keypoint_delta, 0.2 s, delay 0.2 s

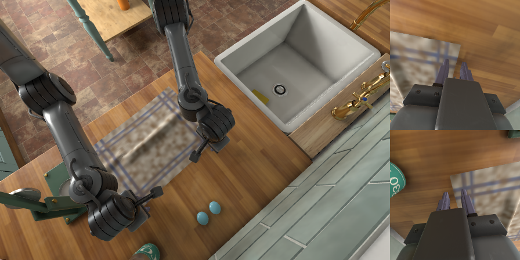R -189 615 -43, -2 100 3, -67 -3 74, 30. L 35 616 161, -2 100 2, 67 3 -74, 30. Base. Camera 1549, -3 95 32, 100 3 0

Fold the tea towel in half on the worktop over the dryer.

R500514500500501500499501500 L500514500501501501500500501 B500500500
